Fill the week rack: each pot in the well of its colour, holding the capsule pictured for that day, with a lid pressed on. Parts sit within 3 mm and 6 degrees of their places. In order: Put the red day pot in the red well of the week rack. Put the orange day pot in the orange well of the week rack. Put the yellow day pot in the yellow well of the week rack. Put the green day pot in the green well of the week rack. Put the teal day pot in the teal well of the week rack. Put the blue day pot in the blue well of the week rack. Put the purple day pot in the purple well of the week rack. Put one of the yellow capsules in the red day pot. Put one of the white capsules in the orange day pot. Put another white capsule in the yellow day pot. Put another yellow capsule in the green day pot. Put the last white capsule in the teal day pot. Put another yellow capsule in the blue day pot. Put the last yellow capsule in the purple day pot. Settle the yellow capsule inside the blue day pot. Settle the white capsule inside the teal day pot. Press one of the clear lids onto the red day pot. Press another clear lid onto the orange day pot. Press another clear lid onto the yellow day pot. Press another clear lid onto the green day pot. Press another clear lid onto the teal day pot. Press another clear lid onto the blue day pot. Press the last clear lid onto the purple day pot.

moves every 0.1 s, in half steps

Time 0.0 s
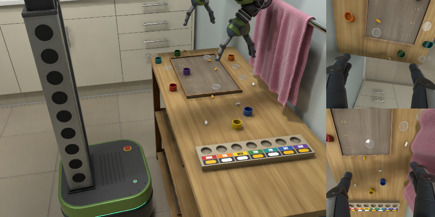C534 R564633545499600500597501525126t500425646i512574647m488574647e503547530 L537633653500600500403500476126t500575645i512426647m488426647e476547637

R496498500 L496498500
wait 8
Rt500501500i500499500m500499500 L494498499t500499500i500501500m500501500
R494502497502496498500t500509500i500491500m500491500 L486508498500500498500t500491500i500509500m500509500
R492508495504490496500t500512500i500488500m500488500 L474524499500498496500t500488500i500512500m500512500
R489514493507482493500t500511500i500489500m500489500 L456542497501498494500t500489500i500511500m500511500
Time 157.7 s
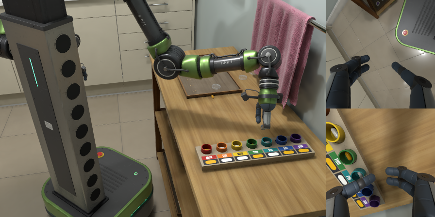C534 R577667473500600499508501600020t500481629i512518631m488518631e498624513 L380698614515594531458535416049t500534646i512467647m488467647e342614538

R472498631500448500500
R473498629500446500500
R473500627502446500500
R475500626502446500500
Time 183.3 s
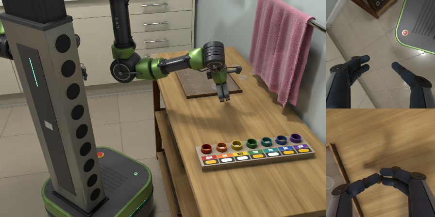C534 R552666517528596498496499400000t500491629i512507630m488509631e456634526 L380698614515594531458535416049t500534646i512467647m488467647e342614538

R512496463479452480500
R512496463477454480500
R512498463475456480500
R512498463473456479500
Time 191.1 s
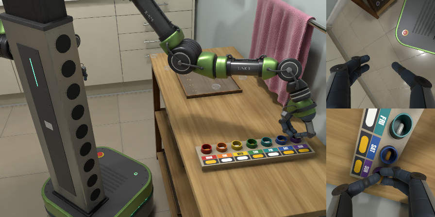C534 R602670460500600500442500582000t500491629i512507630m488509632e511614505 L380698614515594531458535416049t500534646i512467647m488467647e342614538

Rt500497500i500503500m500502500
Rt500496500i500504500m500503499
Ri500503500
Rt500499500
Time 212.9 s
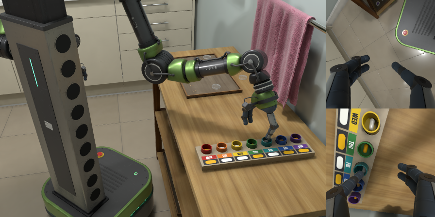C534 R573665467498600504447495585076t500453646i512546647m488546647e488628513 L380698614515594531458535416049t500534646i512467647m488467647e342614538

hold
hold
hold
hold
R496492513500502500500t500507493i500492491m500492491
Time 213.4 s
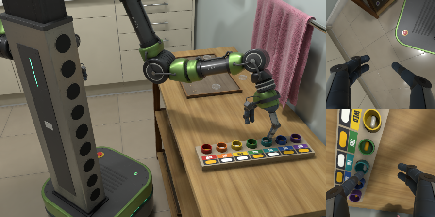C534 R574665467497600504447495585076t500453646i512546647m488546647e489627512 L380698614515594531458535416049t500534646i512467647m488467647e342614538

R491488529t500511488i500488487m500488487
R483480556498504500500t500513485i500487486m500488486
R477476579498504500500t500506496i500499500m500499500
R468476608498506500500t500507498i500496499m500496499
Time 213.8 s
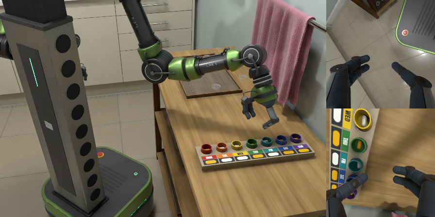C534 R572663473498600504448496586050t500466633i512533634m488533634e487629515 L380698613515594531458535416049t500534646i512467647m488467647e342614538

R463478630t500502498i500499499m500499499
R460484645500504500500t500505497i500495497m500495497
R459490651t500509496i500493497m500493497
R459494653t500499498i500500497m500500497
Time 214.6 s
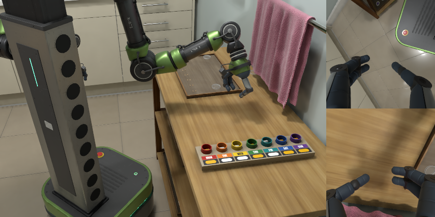C534 R561660517499600502450497586044t500469630i512530631m488530631e472633526 L380698614515594531458534416049t500534646i512467647m488467647e341614538

R457514653500492500500
R457524651500492500500
R458534647502492500500
R462542634502492500500
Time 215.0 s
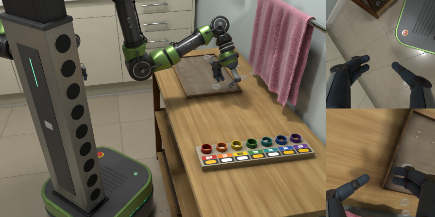C534 R555663540499600501446498584044t500469630i512530630m488530630e468633529 L380698614515594531458534416049t500534646i512467647m488467647e341614538

R467546616
R475542589
R481534564500498500500
R488520539
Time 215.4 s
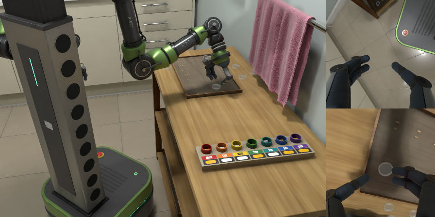C534 R550669556499600501444498583044t500469630i512530630m488530630e467633531 L380698614515594531458534416049t500534646i512467647m488467647e341614538

R493510519
hold
hold
hold
R500514500
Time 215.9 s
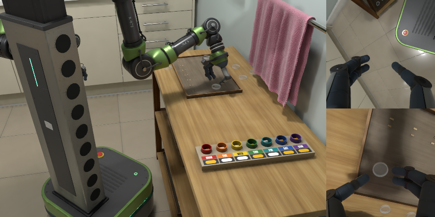C534 R550671558499600501444498583044t500469630i512530630m488530630e467633531 L380698614515594531458534416049t500534646i512467647m488467647e342614538

R500528500
R498538500
R498536500
R498530500
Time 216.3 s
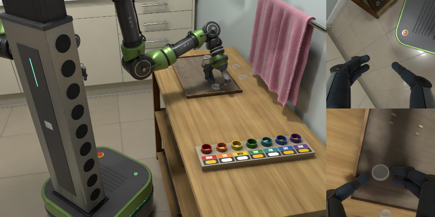C534 R550674558499600501444498583044t500469630i512530630m488530630e467633530 L380698614515594531458534416049t500534646i512467647m488467647e342614538

R498522500
hold
hold
hold
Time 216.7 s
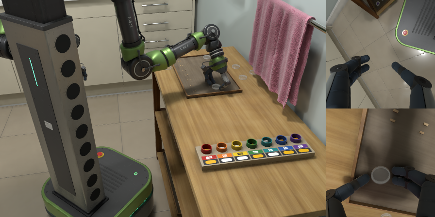C534 R550677558499600501444499583044t500469629i512530630m488530630e466633530 L379698614515594531458535416049t500534646i512467647m488467647e342614538

hold
Rt500504500i500495500m500495500
hold
Ri500495500m500495500
Rt500504501i500495500m500495500
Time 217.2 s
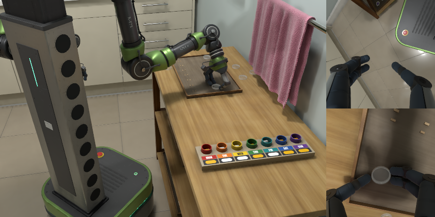C534 R550677558500600501444499583036t500472629i512525630m488526630e466633530 L379698614515594531458535416049t500534646i512467647m488467647e342614538

Rt500504501i500495500m500495500
Rt500499501i500500501m500498500
R498504502t500499500i500501500m500501500
R498502502
R498500500
hold
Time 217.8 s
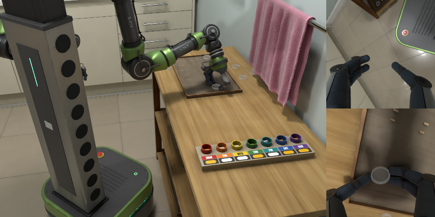C534 R550677558499600501444499583035t500472629i512524631m488524631e466633530 L379698614515594531458535416049t500534646i512467647m488467647e342614538

R500496500
R500490500502500500500
R500482500
R498474498t500501500
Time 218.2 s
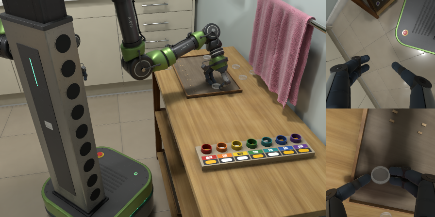C534 R550676558499600502444498583035t500472629i512524631m488524631e466633530 L380698614515594531458534416049t500534646i512467647m488467647e342614538

R497464493500498500500
R497452483500494500500
R494446465
R488446437i500499500
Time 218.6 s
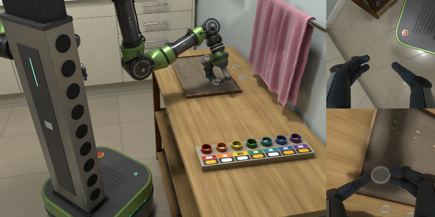C534 R549669555499600502442498582035t500472629i512524631m488525631e466633530 L380698614515594531458534416049t500534646i512467647m488467647e342614538

R480454410500500500500m500499500
R474464384500504500500
R471476370500508500500
R470484359498512500500
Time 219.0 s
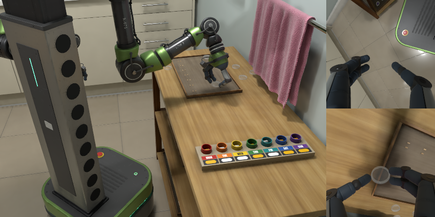C534 R546664538499600503444497583034t500472629i512524631m488524631e460634526 L380698614515594531458534416049t500534646i512467647m488467647e342614538

R469490357498514500500
R467494355498514500500
R465496356498516500500
R465496356498516500500
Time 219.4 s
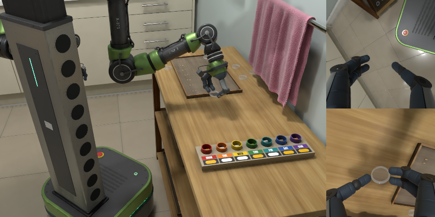C534 R541663517499600503450497587034t500472629i512524631m488524631e452633525 L380698614515594531458535416049t500534646i512467647m488467647e342614538

R467498357498518500500
R467498355498518500500
R467500355498516500500
R467502355498516500500
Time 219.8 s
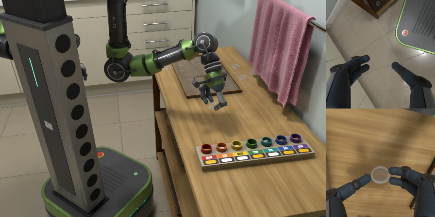C534 R536663495499600503458497591034t500472629i512524631m488524631e450633527 L380698614515594531458535416049t500534646i512467647m488467647e342614538

R469502355498514500500
R469504355498514502500
R469506355498512502500
R469508353498510500500
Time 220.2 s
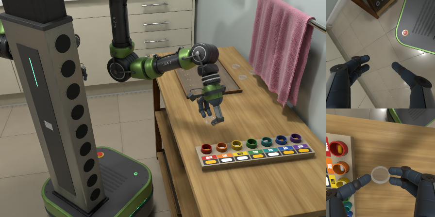C534 R532663473499600503465497593034t500472629i512524631m488524631e454634528 L380698614515594531458535416049t500534646i512467647m488467647e342614538

R470510361498508500500
R472512372
R477514395
R483514418
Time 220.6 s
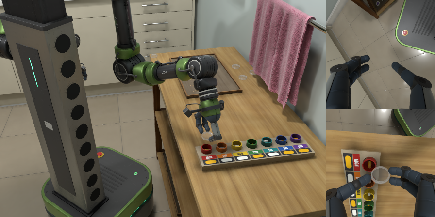C534 R528665456499600503467497594034t500472629i512524631m488524631e460634524 L380698613515594531458535416049t500534646i512467647m488467647e342614538

R489510445
hold
hold
hold
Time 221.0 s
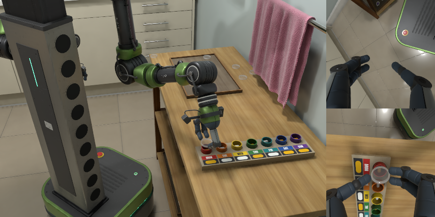C534 R527666449499600503467497594034t500472629i512524631m488524631e462633522 L380698613515594531458535416049t500534646i512467647m488467647e342614538

R498498500498500500500
hold
hold
R500510500496500497500
R502520500495500495500
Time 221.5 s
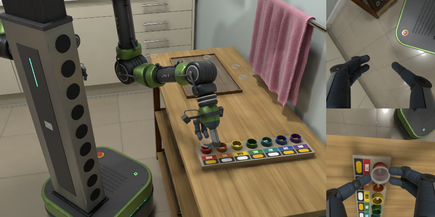C534 R527666449500600502467498594034t500472629i512524631m488524631e462633522 L380698613515594531458535416049t500534646i512467647m488467647e342614538

R502524502
R502520502
R500516502
R500514500
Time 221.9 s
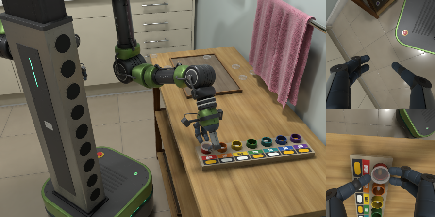C534 R527670449502600500467501594034t500472629i512524631m488524631e460634523 L380698614515594531458535416049t500534646i512467647m488467647e342614538

R500512500
R500510500
hold
R500500502t500499500i500501500m500501500
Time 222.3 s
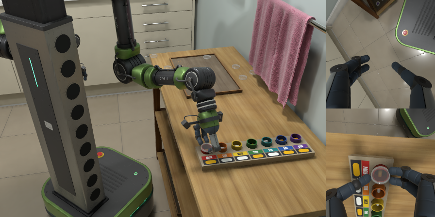C534 R527672448502600500467501595034t500472629i512524631m488524631e460634524 L380698613515594531458535416049t500534646i512467647m488467647e342614538

Rt500497500i500502500m500503500
R500494502t500496500i500504500m500504500
R498486500
R498478500t500499500i500504500m500504500
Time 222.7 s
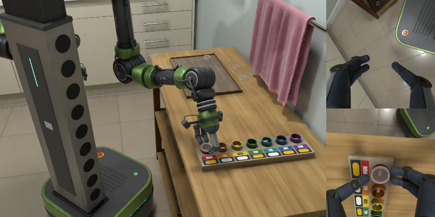C534 R527671449502600500467501594041t500469629i512527631m488527631e460634524 L380698613515594531458535416049t500534646i512467647m488467647e342614538

R498480500
hold
hold
hold
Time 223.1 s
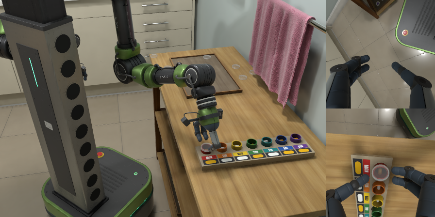C534 R527669448502600500467501594044t500469629i512530631m488530631e460634523 L380698613515594531458535416049t500534646i512467647m488467647e342614538

hold
R500498498506500503500t500504501i500496500m500496500
R500498498511500506500i500495500m500495500
R503498496511500508500t500505500i500495500m500495500
R502500498t500505500i500495500m500495500
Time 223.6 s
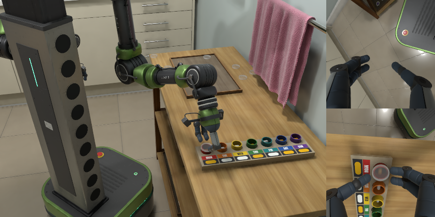C534 R527669448500600504467496594036t500473630i512525631m488526631e462633521 L379698614515594531458535416049t500534646i512467647m488467647e342614538

R500500500504500503500t500505500i500495500m500495500
Rt500505500i500495500m500495500
Rt500505500i500495500m500495500
Rt500505500i500495500m500495500
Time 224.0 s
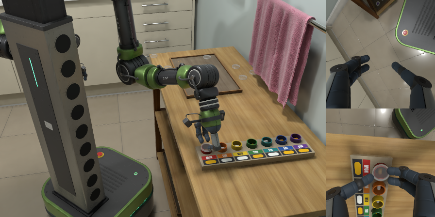C534 R527669448498600505467494594026t500478630i512520631m488521631e463633520 L380698613515594531458535416049t500534646i512467647m488467647e342614538

Rt500505500i500495500m500495500
Rt500505500i500495500m500495500
Rt500505500i500495500m500495500
Rt500505500i500495500m500495500
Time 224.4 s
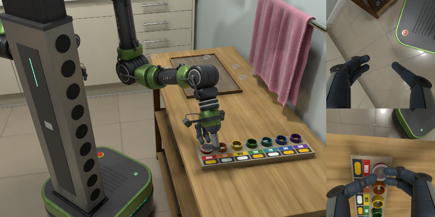C534 R527669448498600505467494594014t500484630i512515631m488515631e463633520 L380698613515594531458535416049t500534646i512467647m488467647e342614538

Rt500502499i500499499m500499499
Rt500506497i500496498m500496498
Rt500502499i500498499m500498499
Rt500505497i500495498m500495498
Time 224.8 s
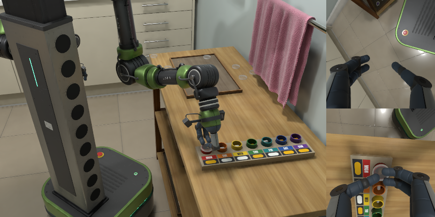C534 R527669448498600505467494594003t500490628i512510629m488511629e463633520 L380698613515594531458535416049t500534646i512467647m488467647e342614538

Rt500499502i500500501m500499501
Rt500501500i500499500m500499500
R500502502t500497502i500502501m500502501
R500504502t500499501i500501501m500500501
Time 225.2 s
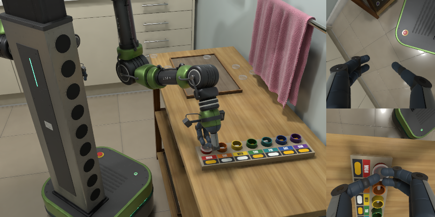C534 R527669448498600505467495594003t500490629i512509630m488510630e463633520 L380698613515594531458535416049t500534646i512467647m488467647e342614538

R500508502m500500501
R500508500
R500508500
R500508502
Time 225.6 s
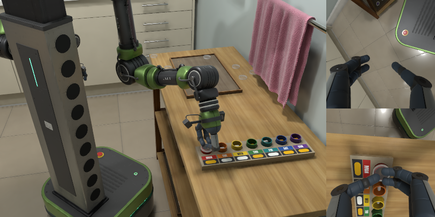C534 R527670448498600505467495594002t500490628i512510630m488509631e463633521 L379698613515594531458535416049t500534646i512467647m488467647e342614538

hold
Rt500499502
R499500504t500498502
R497496504t500493502i500504500m500505500
R497490504t500485502i500510500m500511500
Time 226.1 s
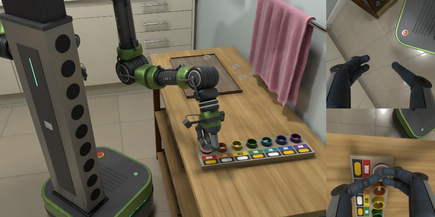C534 R527670448498600505467495594004t500489629i512511631m488510631e463633521 L379698613515594531458535416049t500534646i512467647m488467647e342614538

R500488502t500490502i500504500m500504500
R500488500t500485501i500509500m500509500
R500488500t500486500i500514500m500514500
Rt500490499m500513500
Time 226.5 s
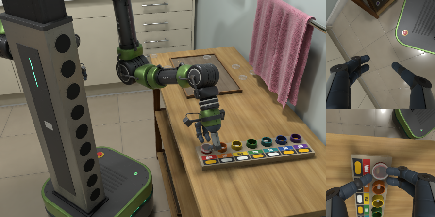C534 R527668448498600505467495594032t500472630i512521631m488521631e463633520 L380698613515594531458535416049t500534646i512467647m488467647e342614538

Rt500496499
hold
Rt500501500
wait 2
R498494502t500498501i500502501m500503501
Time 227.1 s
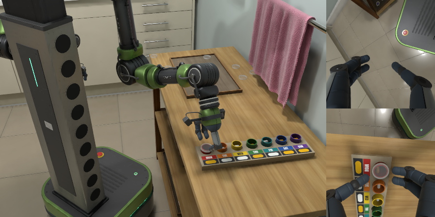C534 R527668448498600505467495594044t500469630i512530631m488530631e463633520 L380698613515594531458535416049t500534646i512467647m488467647e342614538

R497490508498500500500t500496503i500504503m500504503
R492486527496500499500t500492508i500507508m500508508
R484486550494500497500t500495505i500505505m500505505
R478486569492500497500t500492511i500509511m500509511
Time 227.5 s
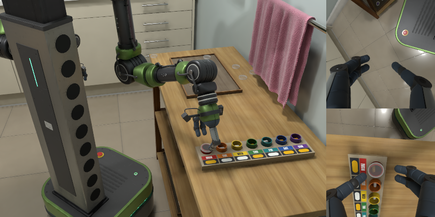C534 R526666452499600503467496594059t500462636i512537637m488537638e461633522 L380698613515594531458535416049t500534646i512467647m488467647e342614538

R475488581t500496505i500504505m500503505
R474494583494500499500t500492507i500507507m500507507
R475500577496500499500t500495504i500504504
R481512556
